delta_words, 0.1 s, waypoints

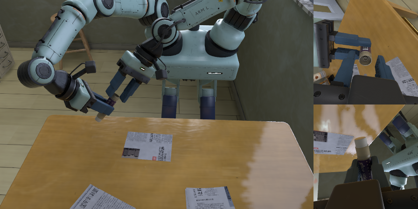R -148 506 599, 61 73 32, -46 0 89, 24. L -114 471 615, -59 74 -31, 66 67 33, 42. Camera 609, 0 64 77, 100 0 0

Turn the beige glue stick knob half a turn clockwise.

R right 0 tipaway 0 close 6 L up 1 away 1 tipaway 0
